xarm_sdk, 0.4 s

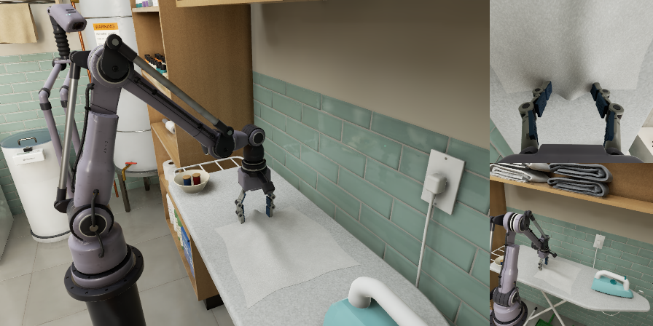R 401 43 894, 0 0 -100, -100 4 0, 72. Camera 72 -685 1426, 35 84 -42, 92 -40 -4
arm.set_servo_cartesian([400.6, 43.4, 894.1, -180.0, -0.1, -92.4])
arm.set_gripper_position(575)

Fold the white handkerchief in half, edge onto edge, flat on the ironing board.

arm.set_servo_cartesian([400.0, 44.2, 905.6, -180.7, -0.9, -90.7])
arm.set_gripper_position(616)
